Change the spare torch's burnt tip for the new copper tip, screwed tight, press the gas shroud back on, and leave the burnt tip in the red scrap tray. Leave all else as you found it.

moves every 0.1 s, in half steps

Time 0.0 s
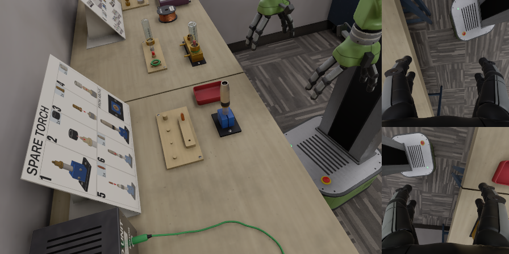C548 R547626456501600495409498459126t518426647i518574647m482574647r482426647e606592499 L580626389497600504599503512126t518574647i518426647m482426647r482574647e650592410

R502500501 L502500501
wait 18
B505500500
B516500500
L498500499 B530500500
B540500500
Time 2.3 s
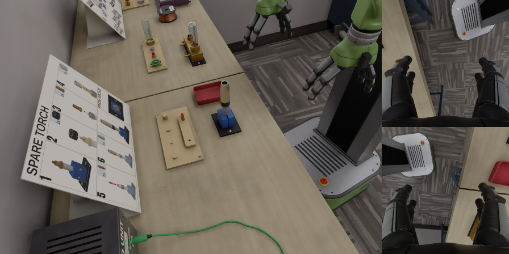C548 R543625454500600494409498459126t518426647i518574647m482574647r482426647e600593496 L577625387496600504599503512126t518574647i518426647m482426647r482574647e644592407

B543500500
B539500500
B528500500
hold
hold
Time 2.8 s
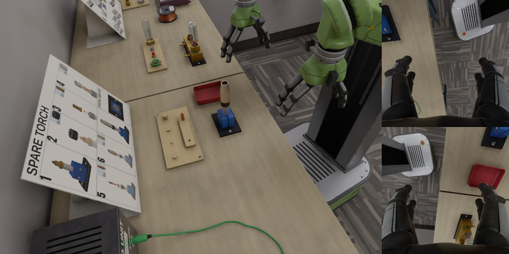C548 R525626444502600495409499459126t518426647i518574647m482574647r482426647e586592488 L559626377498600505599502512126t518574647i518426647m482426647r482574647e630592399

hold
hold
hold
hold
hold
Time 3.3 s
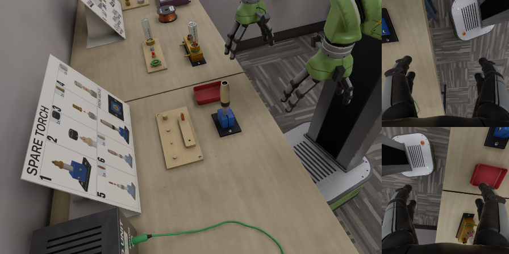C548 R528626446501600494409498459126t518426647i518574647m482574647r482426647e586592488 L561625378497600504599503512126t518574647i518426647m482426647r482574647e630592399

hold
hold
R507496503
hold
R492498498t500505500i500495500m500495500r500505500 L496498500500506500500t500494500i500506500m500506500r500494500
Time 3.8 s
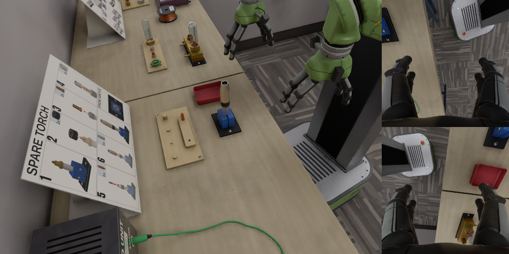C548 R528625446501600494409498459126t518426647i518574647m482574647r482426647e586592488 L561625378497600504599503512126t518574647i518426647m482426647r482574647e630592399

R480496495499498502500t500511500i500489500m500489500r500511500 L485494499499518502500t500489500i500511500m500511500r500489500
R463490489497496505500t500511500i500489500m500489500r500511500 L473490501497534505500t500489500i500511500m500511500r500489500
R444484482498496510500t500509499i500489499m500489499r500511499 L461482503496554509500t500491500i500511500m500511500r500489500
R428476479496494514500t500506500i500489500m500489500r500511500 L453476506494570513500t500494500i500511500m500511500r500489500
R414472477495492515500t500505500i500489500m500489500r500511500e470504484 L445470509493584514500t500495500i500511500m500511500r500489500e459500489
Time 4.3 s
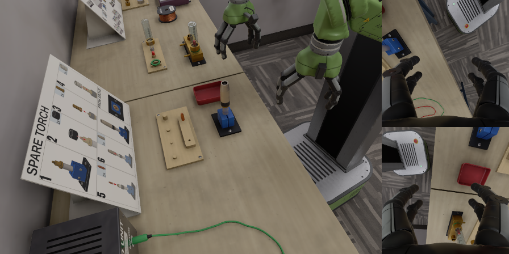C548 R518623443496600493410494457102t518440647i518558647m482558647r482442647e578593483 L554623378494600504598507481102t518560647i518441647m482441647r482559647e625590398

R405472477495492520500t500506500i500488500m500488500r500512500 L439468513490592515500t500495500i500511500m500511500r500489500e454502489
R400472477494492522500t500507500i500489497m500489497r500511497e465498481 L439468515486594515500t500493499i500511497m500511497r500489497e457498493
R399474481493490523500t500508500i500489492m500489492r500511492e476494491 L445470518484592515500t500492500i500511493m500511493r500489493e461498495
R398478487493488528500t500509500i500487486m500487486r500513486 L449470520484592515500t500492500i500512487m500512487r500488487e464498496
R398482491493486532500t500509497i500488487m500488487r500512487e474506490 L454472522482592514500t500491497i500512487m500512487r500488487e468500498
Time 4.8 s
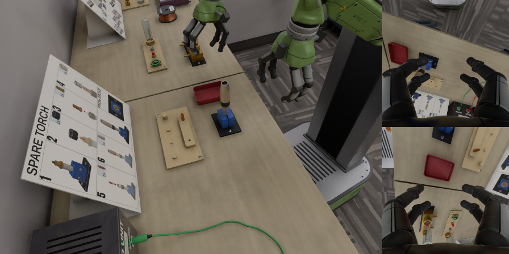C548 R489616436478597486418474449068t518452647i518537639m482537639r482463639e565589476 L537614382483598502542509410070t518548647i518462639m482462639r482538639e614589396

R397488493494486535500t500509493i500489492m500489492r500511492e487500498 L458474522481592513500t500491493i500504493m500504493r500496493e473498501
R402492491494486535500t500509489i500490497m500490497r500510497e493492501 L460476523478592514500t500491490i500504496m500504496r500496496e475502501
R409496490493488532500t500512487i500490499m500490499r500510499 L464480525478592514500t500489487
R420496491495490529500t500510491i500495500m500495500r500505500 L466484524475590515500t500489494i500504498m500504498r500496498
R435496493498492523500t500508496i500495500m500495500r500505500e487510498 L468484520473590514500t500490499i500516494m500516494r500484494e485504504
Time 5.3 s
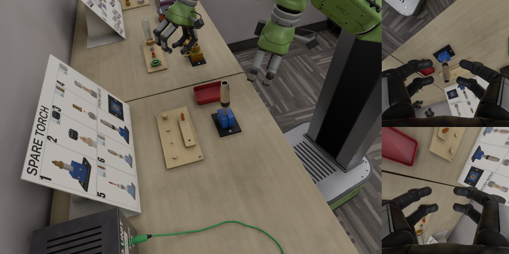C548 R463614433455587479434451442035t518470632i518522631m482522631r482478631e557589475 L525609388473596501460490409044t518531633i518470631m482470631r482530631e608589396

R454496494499494517500t500506499 L471488519470590512500t500504501i500501500m500501500r500499500
R473496496498496513500t500505500 L472492518467588513500t500503497
R486498498t500507500 L474494518467588513500t500501497
Rt500503499i500497499m500497499r500503499 L475496515465588512500
R500498500499500502500t500507497i500489495m500489495r500511495 L477502511464588511500
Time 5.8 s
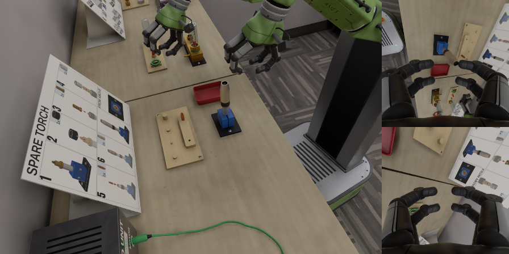C548 R455614432448582476441446441024t518479631i518519631m482519631r482481631e555589474 L518607393464593499413466465042t518530631i518472630m482472630r482528630e606589398

Rt500501499i500499499m500499499r500501499 L479506508464586511500t500499499i500499500m500499500r500501500
Rt500501501i500503501m500503501r500497501 L482510505462584511500
L483512503459584512500
L484514501456584512500
L486514498455582512500
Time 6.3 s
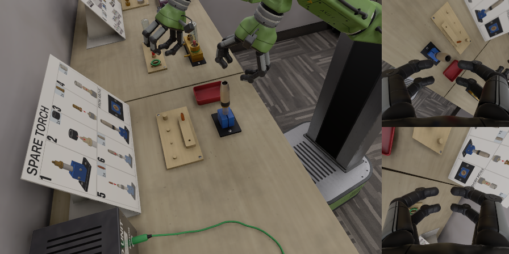C548 R455614432448582476441445441020t518482630i518517630m482517630r482483630e555589474 L511610394454589498426463556041t518529630i518471630m482471630r482529630e608590398

L486514498455580510500
L485514495455576510500
L485512495458566509500
L487508494465554508500
L491506496473540505500
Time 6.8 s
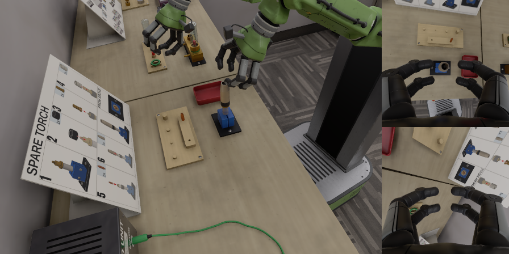C548 R455614432448582476441445441020t518482631i518518630m482518630r482482630e555589474 L506613393446584497480490597041t518529630i518471630m482471630r482529630e610592398

L495504497482526505500
Re498498499 L498502499490516502500e498510499
L501500498495508502500
hold
L502498501
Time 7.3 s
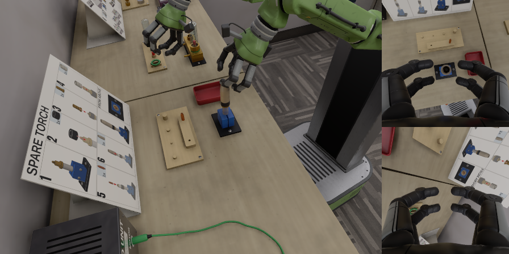C548 R455614432448582476441445441020t518482631i518518630m482518630r482482630e555589475 L505614392444583497494500600041t518529630i518471630m482471630r482529630e610594398

L502498501500500500500
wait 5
L504498500
hold
hold
hold
L508510502t500499500i500501500m500501500r500499500
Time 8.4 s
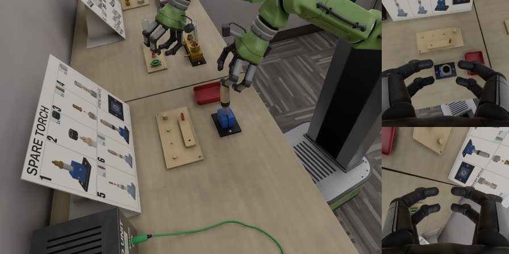C548 R455614432448582476441445441020t518482631i518518630m482518630r482482630e555589475 L505614392444583497494500600041t518529630i518471630m482471630r482529630e610594398

L514524504t500494498i500509497m500509497r500491497
L514540504t500498500i500502500m500502500r500498500
L510550502t500496499i500506498m500506498r500494498
L506552501t500490497i500514494m500514494r500486494
R503498499 L504552500t500501500i500502500m500502500r500498500
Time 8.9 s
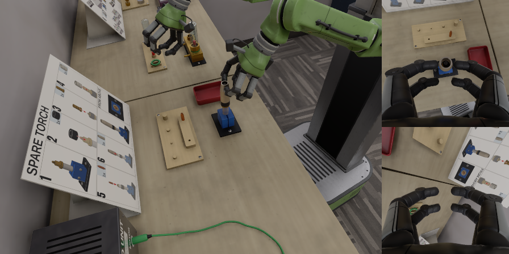C548 R455614432448582476441445441020t518482631i518518630m482518630r482482630e555589475 L507626393444583497494500600021t518519628i518482626m482483626r482517626e615598399

L503538499t500504502i500494503m500494503r500506503
L504528502t500506503i500491505
L502510501t500502501
L502504501i500498501
hold
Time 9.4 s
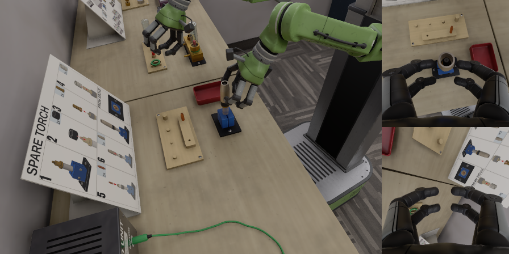C548 R455614432448582476441445441020t518482631i518518630m482518630r482482630e555589474 L507631393444583497494500600036t518526630i518474631m482475630r482525630e616600399

Li500501499
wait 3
L502500501500498500500t500495500i500505500m500505500r500495500
L501500503503496499500
Lt500496500i500505500m500505500r500495500
L504498502500500500500t500498500i500505500m500505500r500495500
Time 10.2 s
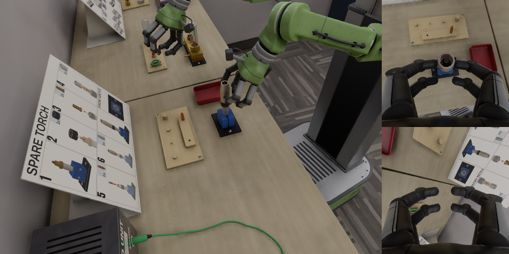C548 R455614432448582476441445441020t518482631i518518630m482518630r482482630e555589474 L507631393445583497492499600026t518521630i518479630m482479630r482521630e616600399

Lt500498500i500505500m500505500r500495500
Lt500497500i500499500m500505500r500495500
Lt500501500m500505500r500495500
L502500501m500505500r500495500
L503500499500502500500m500505500r500495500
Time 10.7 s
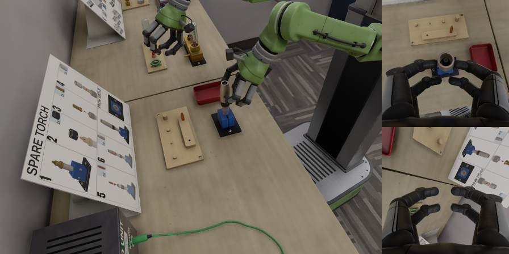C548 R455614432448582476441445441020t518482631i518518630m482518630r482482630e555589474 L507631393445583497493499600025t518520631i518479631m482486630r482514630e616600399

Lm500505500r500495500
Lm500505500r500495500
Lm500505500r500495500
L502498501497500501500m500505500r500495500
Lt500493498i500508497m500506497r500494497
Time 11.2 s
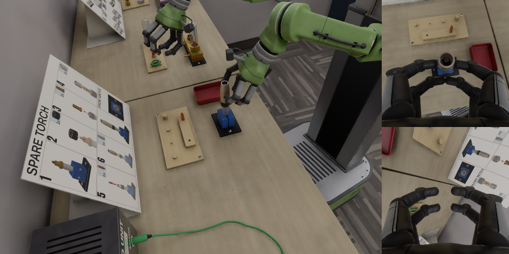C548 R455614432448582476441445441020t518482631i518518630m482518630r482482630e555589474 L507631393444583497494500600026t518521631i518479631m482493631r482507631e616600399

L502500501500502500500t500484493i500521489m500517487r500483487
L503500499500502500500t500497500i500501500m500502499r500498499
Lt500491496i500513494m500514492r500486492
Lt500483490i500524485m500524482r500476482
L501496498t500478485i500531477m500529473r500471473
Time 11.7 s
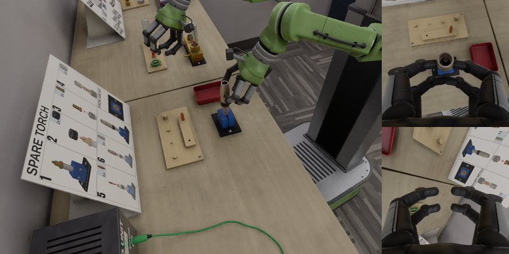C548 R455614432448582476441445441020t518482631i518518630m482518630r482482630e555589474 L507631393444583497495500600020t518517630i518481630m482494630r482506630e616600399

L501492498
L501486498t500477485i500532477m500530474r500470474
L501480498t500477484
L501474498i500532476
L503476499
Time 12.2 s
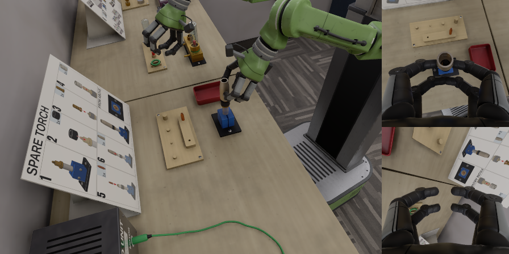C548 R455614432448582476441445441020t518482631i518518630m482518630r482482630e555589474 L507628393445583497495500600020t519517631i518481631m482495630r482505630e615599399

L502484501
L502488501
L502492501
L502494501
hold
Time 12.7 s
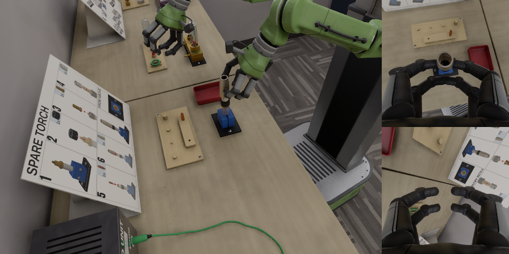C548 R455614432448582476441445441020t518482631i518518630m482518630r482482630e555589474 L507625393444583497494500600019t519516631i518481631m482495630r482505630e615598399

hold
hold
L503484499t500480486i500528481m500526478r500473478
L502470501t500484489i500523485m500522483r500478483
L502452501t500486491i500520488m500519486r500481486
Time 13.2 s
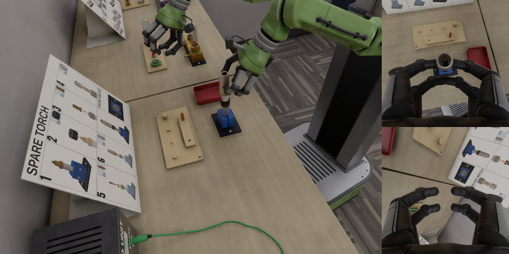C548 R455614432448582476441445441020t518482631i518518630m482518630r482482630e555589474 L507621393444583497495500600020t519517631i518481631m482495630r482505630e614597399

L504440497t499488492i500518490m500517488r500483488
L504436482500496500500t499489493i500516492m500515490r500484490
R504498500 L505444462500490500500t500490494i500515493m500514491r500485491e478486494
R512498493501500498500 L508470433500484500500i500514493r500486491e484494488
R522496482503500493500 L511494408499478497500t500491495i500513494m500513492r500487492e493500483
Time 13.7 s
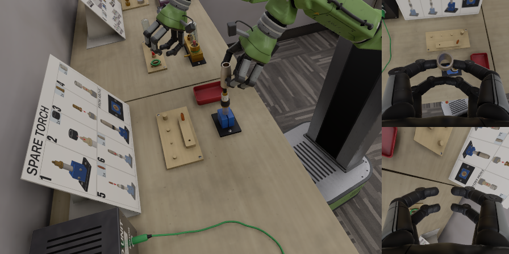C548 R456614431449583476440446441020t518482631i518518630m482518630r482482630e555589474 L508609382445583492486500599020t519517631i518481631m482495631r482505631e610594397

R537494469506500487500e496490485 L514504396499476497500
R554496457509498482500e495490478 L518506393500476500500m500512492
R564496449510498478500e491486472 L521504395499474502500i500512494r500488492
R571494443512500475500e489480466 L522500398499474502500
R575494440513500473500e486480460 L524500403498476499500m500512493
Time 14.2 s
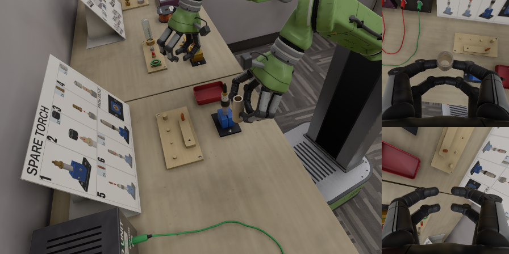C548 R470613421462591483433461437020t518482631i518518630m482518630r482482630e554586468 L512611357448583482466500594020t518517631i518481631m482495631r482505631e610594392

R575494440513500473500e488470459 L525500410498478499500e494498488
R575494440511500472500e493480477 L525498423497480501500t500492496r500488493e497502483
R574496442511500472500 L522498440497484501500
R574496442513500473500 L516498457498488499500
R571494443512500475500 L512496470500492500500
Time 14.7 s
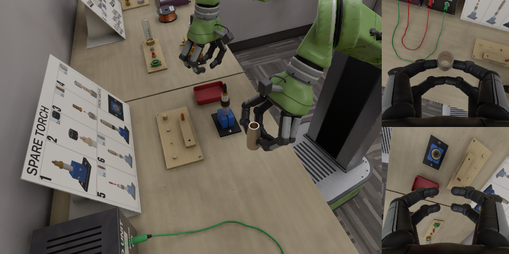C548 R492612404487599495426487434020t518482631i518518630m482518630r482482630e552579458 L518611337452583473451500587020t518517631i518481631m482495631r482505631e609593388

R563504450509500476500 L507498486
R551516462507500481500 L504498497
R533528478503500488500 L501498503497500501500
R515534492501500494500
R504536500
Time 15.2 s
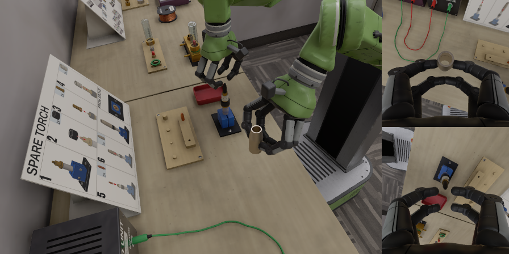C548 R502619396499600500425500433020t518482631i518518630m482518630r482482630e552576451 L519611335452583472450501587020t518517631i518481631m482495631r482505631e609594387

R501534503
R501526503
R501516503
R502508501
R502504501
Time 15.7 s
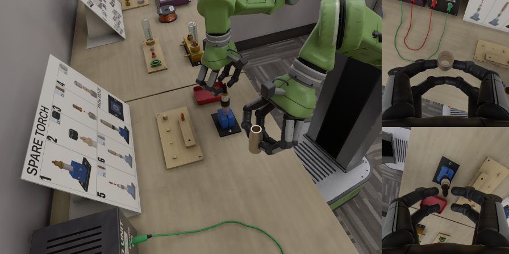C548 R502624396500600500425500433020t518482631i518518630m482518630r482482630e552581452 L519611335452583472450501587020t518517631i518481631m482495631r482505631e609594387

hold
R501498503
hold
hold
Lt500491495i500511495
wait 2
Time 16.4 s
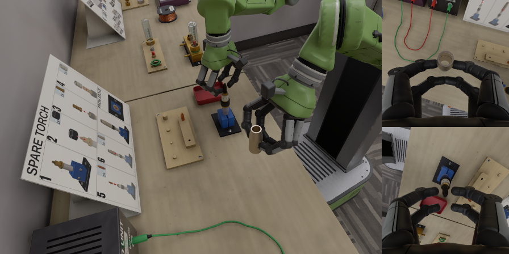C548 R502624396500600500425500433020t518482631i518518630m482518630r482482630e552581452 L519611335452583472450501587020t518517631i518481631m482495631r482505631e609594387

hold
R501500503
R500500504 L500498504
hold
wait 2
R502498501500498500500t500506500i500496500m500496500r500504500
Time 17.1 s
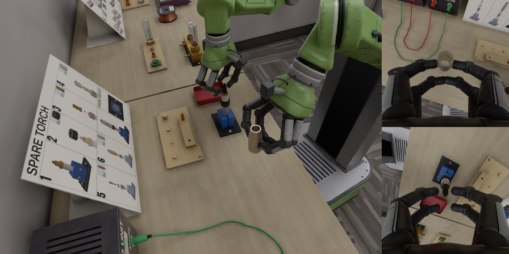C548 R501624397500600500425500433020t518482631i518518630m482518630r482482630e552581452 L518611336452583472450501587020t518517631i518480631m482495631r482505631e609594387

R501496503500496500500
Rt500505500i500496500m500496500r500504500
R501498503500498500500t500503500i500496500m500496500r500504500
Rt500503500i500496500m500496500r500504500
Rt500503500i500496500m500496500r500504500
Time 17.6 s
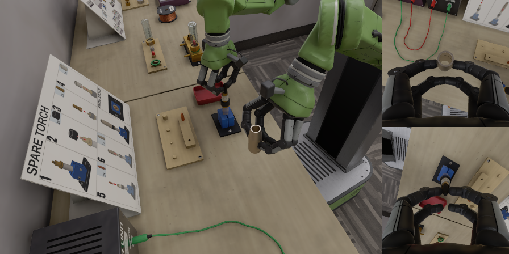C548 R501624397500600500427500432008t518489631i518512631m482511630r482489630e552581452 L518611336452583472450501587020t518517631i518480631m482495631r482505631e609594387

R502500501500498500500t500498500i500501500m500496500r500504500
Rm500496501r500504501
Rm500496501r500504501
R501498503500498500500t500501500m500498500r500502500
Rt500509496i500488494m500490493r500510493
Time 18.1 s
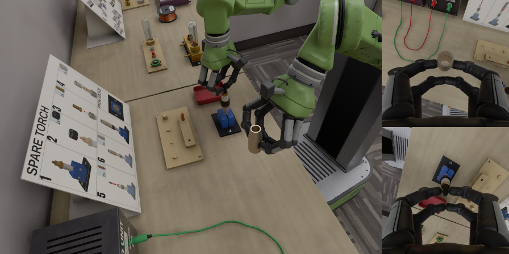C548 R501624396500600500428500430009t518488631i518513630m482507631r482493631e552581452 L518611336452583472450501587020t518517631i518480631m482495631r482505631e609594387

Rt500516490i500478486m500480484r500520484 Li499511495
Rt500502499i500497499m500496498r500504498 Li499511495
R502498501500494500500t500509494i500487492m500486491r500514491 Li499511495
R499498497500474500500t500515489i500477484m500477482r500523482 Li499511495
R497498496500456500500t500518487i500474480m500474478r500526478 Li499511495
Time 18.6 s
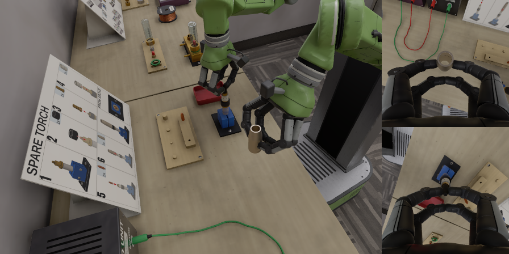C548 R501624396500600500437500422005t518490630i518511630m482505629r482495629e552580452 L518611336452583472450501587020t518517631i518480631m482495631r482505631e609594387

R498498495500446500500m500473478r500527478 Li499511495
R499498493500440500500i500473479r500526479 Li498511495
R499498488500420500500 Li498511495
R500498487500402500500 Li498511495
R503498484500392500500e496472489 Li498511495e498502499
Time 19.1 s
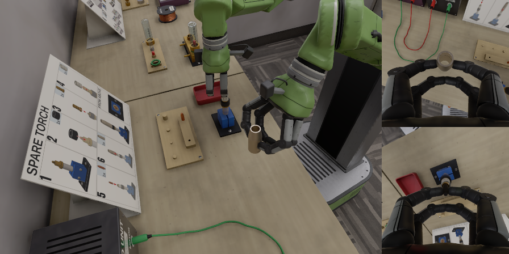C548 R499624393500600500504500400005t518491630i518512630m482505629r482495629e551577450 L518611336452583472450501587020t518517631i518480631m482495631r482505631e609594387

R508498484500390500500 Li498511495
R511498485500390500500 Li498511495
R514498489500388500500e500496491 Li498511495
R517498493500390500500e501504494 L504496502i498511495
R519498493500392500500e503502495 Li498511495
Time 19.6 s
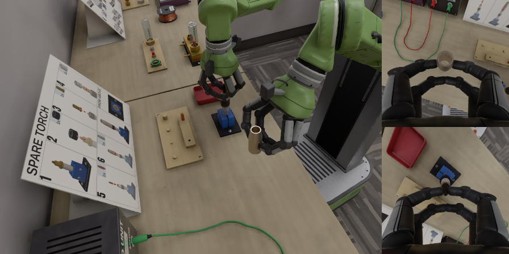C548 R502624389500600500586500450005t518491630i518511630m482505629r482495629e551573448 L518611335452583472450501587020t518517631i518480631m482495631r482505631e609594387

R521498499500390500500e505500498 Li498511495
R521498501500388500500e508504502 L502496505500500500500i498511495
R522498506500390500500e509502504 Li498511496
R520498509500392500500e510502507 Li498511496
R518498513500392500500e509504509 L503498504i498511495
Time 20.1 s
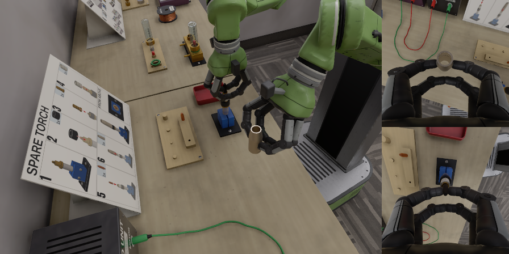C548 R507624388500600500588500547005t518491630i518511630m482505629r482495629e554573449 L518611336452583472450501587020t518516631i518480631m482495631r482505631e609594387

R516498517500390500500e509506509 Lt501492495i498512495
R513498519500390500500e508510511 Li498512495
R509498522500392500500e504510511 Li498512495
R505498522500392500500e506506512 Li498512495
R502498523500390500500e502504510 Li498512495
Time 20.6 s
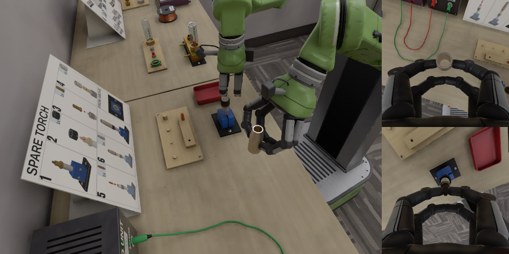C548 R509624392500600500508500600005t518491630i518511630m482505629r482495629e556575452 L519611336452583472450500587020t519516631i518480631m482495631r482505631e609594387

R498498523500390500500e502504510 Li498512495
R494498522500390500500e502506510 Li498512495
R491498520499390502500e498506508 Li498512495
R489498519500394500500e496502505 Li498512495e498496499
R489498515500410500500 Li498512495
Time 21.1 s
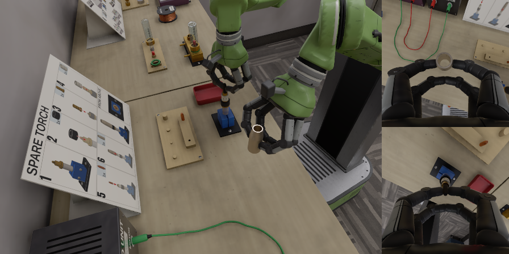C548 R508624397500600500421500561005t518491630i518511630m482505629r482495629e557576455 L518611336452583472450501587020t519516631i518480631m482495631r482505631e608594387

R489498508500432500500 Li498512494
R495498506500462500500 Li498512494
R498498504500486500500 Li498512495
Li498512495
Li498512495
Rt500514490i500478485m500479485r500521485 Li498512495
R499498502500502500500t500505497i500492496m500492496r500508496 Li498512495
